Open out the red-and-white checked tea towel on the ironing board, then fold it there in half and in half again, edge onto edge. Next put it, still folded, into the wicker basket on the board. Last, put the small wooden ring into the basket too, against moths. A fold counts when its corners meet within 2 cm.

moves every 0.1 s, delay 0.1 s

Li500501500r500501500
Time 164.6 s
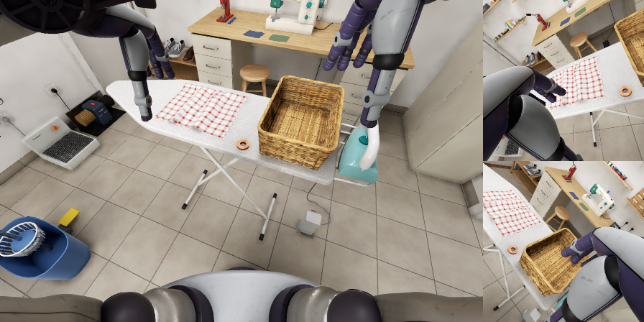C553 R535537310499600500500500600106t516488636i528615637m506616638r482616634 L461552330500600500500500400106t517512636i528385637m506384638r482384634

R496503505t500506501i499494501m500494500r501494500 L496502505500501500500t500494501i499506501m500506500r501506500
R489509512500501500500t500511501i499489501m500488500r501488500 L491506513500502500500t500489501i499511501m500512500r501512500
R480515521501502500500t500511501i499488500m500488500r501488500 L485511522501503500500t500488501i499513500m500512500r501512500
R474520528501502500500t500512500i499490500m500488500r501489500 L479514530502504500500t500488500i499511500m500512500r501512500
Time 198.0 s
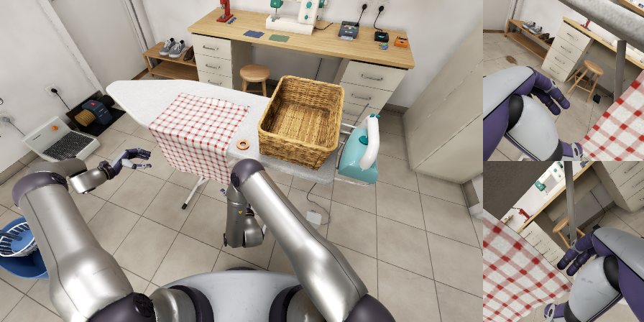C553 R484693363425522562564501577054t517516637i526587638m506587638r485587634 L391688391585544529533498406054t516484637i526414638m505413638r485413634

R493500505501500501500 L502514504
R497500502 L501505501
L500500501500499500500
hold
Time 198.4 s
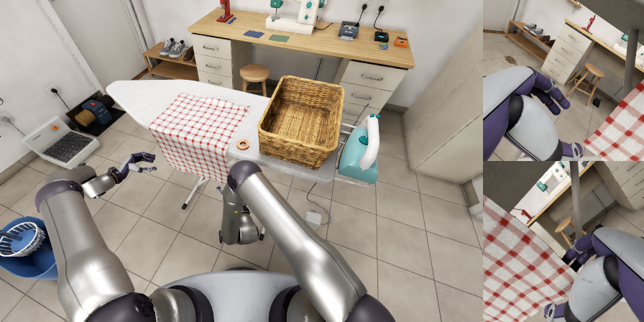C553 R481693364425520563564500577054t517516637i526587638m506587638r485587634 L392693393585543531534500406054t516484637i526414638m506413638r485413634

L502500500
L509503501500502500500
L517505502500504499500
L523507503500504499500
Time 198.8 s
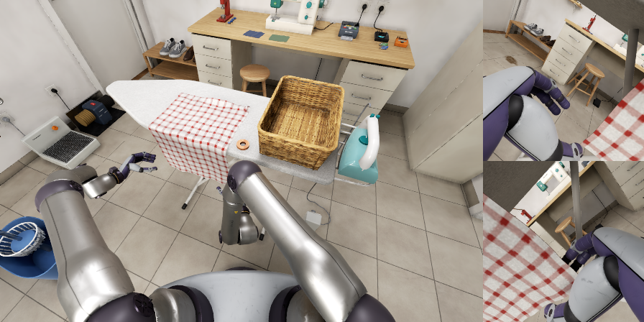C553 R481693364425520563564500577054t517516637i526587638m505587638r485587634 L394694394586542530533500406054t516484637i526414638m506413638r485413634

L524506503500504499500
L524506502500504499500
L522505501500504500500
L519503500500503500500
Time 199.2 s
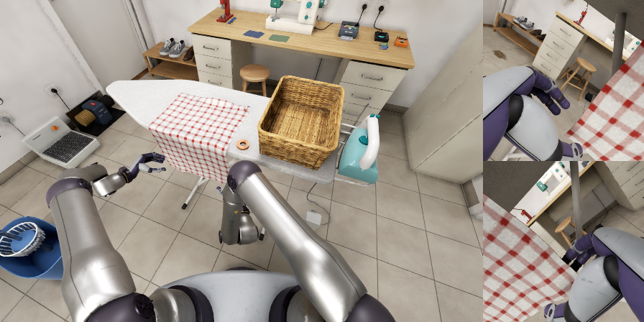C553 R481693364425520563564500577054t517516637i526587638m506587638r485587634 L405697394588541525527499404054t516484637i526414638m506413638r485413634

L518501500500503500500
L517500499
L515500499500502500500
L509500499
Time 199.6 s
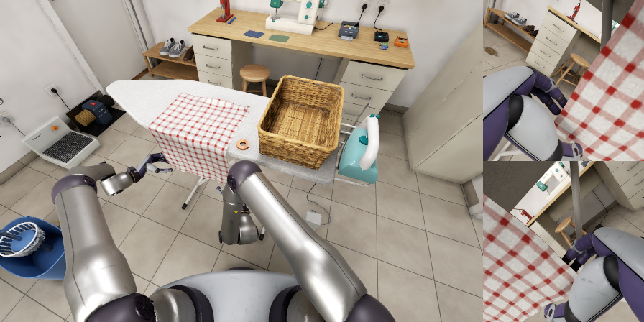C553 R481693364425520563564500577054t517516637i526587638m505587638r485587634 L412697394589541522524499403054t516484637i526414638m506413638r485413634

L503500500
hold
hold
Rt500503500i500497500m500497500r500497500 Lt500497500i500503500m500503500r500503500
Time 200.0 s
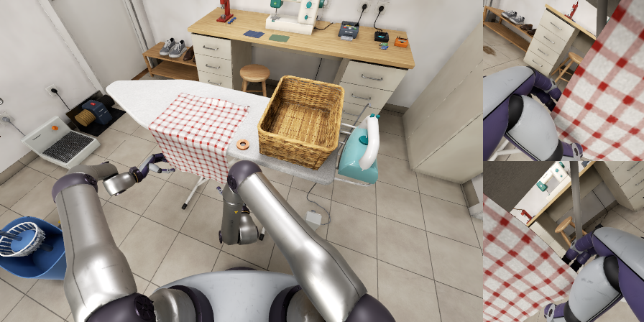C553 R481693364425520563564500577054t517516637i526587638m506587638r485587634 L414697394589541521523499403054t516484637i526414638m505413638r485413634

Rt500505500i500495500m500495500r500495500 Lt500495500i500505500m500505500r500505500
Rt500505500m500495500r500495500 Lt500495500m500505500r500505500
Rt500504500i500495500m500495500r500495500 Lt500495500i500505500m500505500r500505500
Rt500504500i500495500m500495500r500495500 Lt500496500i500505500m500505500r500505500
Ri500495500m500495500r500495500 Lt500496500i500505500m500505500r500505500
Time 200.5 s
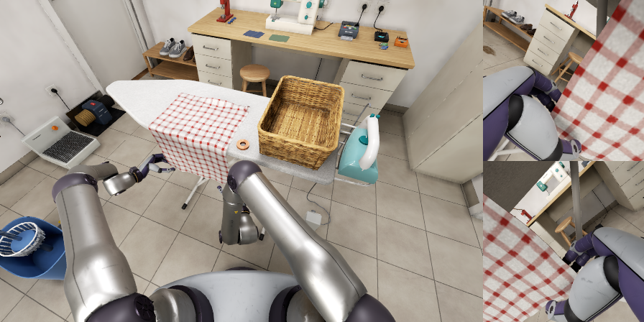C553 R481693364425520563564500577042t517522637i525580638m505580638r486581634 L414697394589541521523499403042t517478637i525420638m506420638r486420634

Rt500504500i500495500m500495500r500495500 Lt500496500i500505500m500505500r500505500
Rt500504500i500495500m500495500r500495500 Lt500496500i500505500m500505500r500505500
Rt500504500i500495500m500495500r500495500 Lt500496500i500505500m500505500r500505500
Rt500504500i500495500m500495500r500495500 Lt500495500i500505500m500505500r500505500
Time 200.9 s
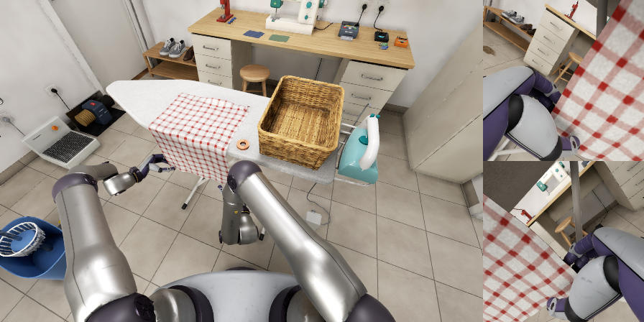C553 R481693364425520563564500577031t517526637i524574638m505574638r486574634 L414697394589541521523499403031t517473637i524427638m505427638r486426634

Rt499504500i500495500m500495500r500495500 Lt500495500i500505500m500505500r500505500
Rt499504500i500495500m500495500r500495500 Lt500495500i500505500m500505500r500505500
Rt500504500i500495500m500495500r500495500 Lt500495500i500505500m500505500r500505500
Rt500505500i500495500m500495500r500495500 Lt500495500i500505500m500505500r500505500
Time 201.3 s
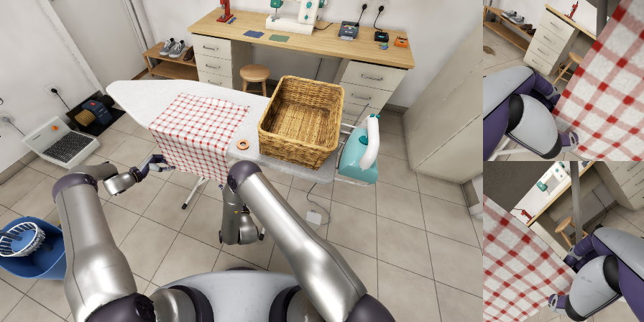C553 R481693364425520563564500577020t516531637i524567638m506567638r487568634 L414697394589541521523499403018t517467637i524433638m506433638r487432634

Rt500505500i500495500m500495500r500495500 Lt500495500i500505500m500505500r500505500
Rt500505500i500495500m500495500r500495500 Lt500495500i500505500m500505500r500505500
Rt500505500i500495500m500495500r500495500 Lt500495500i500505500m500505500r500505500
Rt500505500i500495500m500495500r500495500 Lt499495500i500505500m500505500r500505500
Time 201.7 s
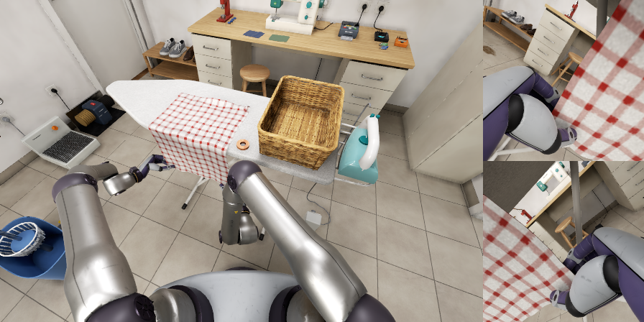C553 R481693364425520563564500577008t517537637i523561638m506561638r487562634 L414697394589541521523499403006t517461637i523439638m505440638r487439634

Rt500505500i500495500m500495500r500495500 Lt499495500i499505500m500505500r500505500
Rt500505500i500495500m500495500r500495500 Lt500495500i500505499m500505500r500505500
Rt500505500i500495499m500495500r500495500 Lt500494500i500505499m500505500r500505500
Rt500507500 Lt500492499
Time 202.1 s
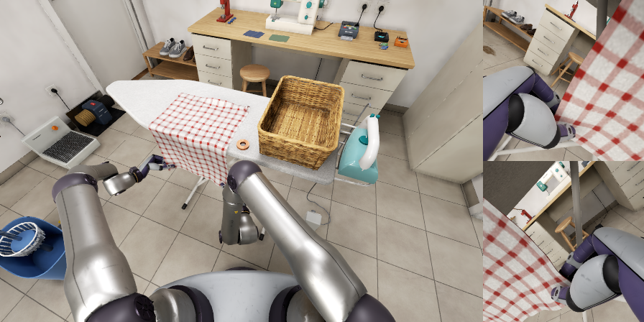C553 R481693364425520563564500577000t517540638i523557639m505556639r488555634 L414697394589541521523499403000t516458638i523443639m506445639r488445634

Rt501511497i499493498m500496498 Lt502481494i499511496m500506497
Rt502527489i499483493m500490495 Lt504466485i498521491m500512494
Rt505541480i498474488m500485492 Lt506455475i498529486m500515491
Rt505544476i498473486m500483491 Lm500515491
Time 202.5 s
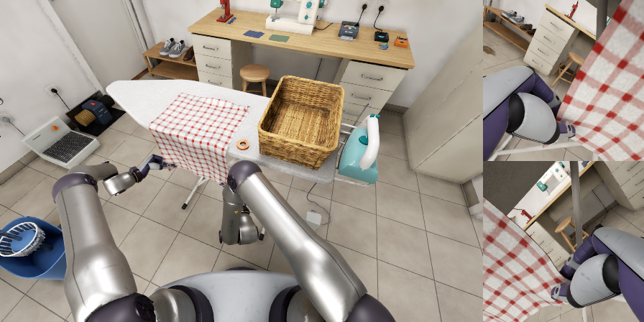C553 R481693364425520563564500577000t517542638i523555638m506556640r488553634 L414697394589541521523499403000t516456638i523443639m506446639r488448634

hold
hold
Rm500484490
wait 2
R497496491497500500500 L496497489497499499500
R493492481493500501500 L492493477494498498500
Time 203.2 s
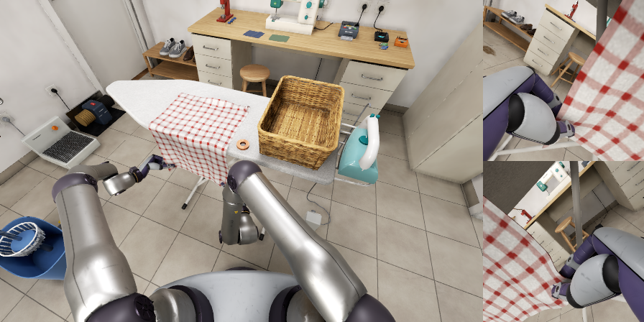C553 R480692363425521562564502577000t517543637i523555638m506555640r488553634 L413697392589541520523498403000t516456638i523444638m505447639r488448634

R489489473491501502500 L487489468493497498500
R487488469491502502500 L486488464491496498500
R486486467492502502500 L485485461490496498500
R487485468492503502500 L486484462490496497500
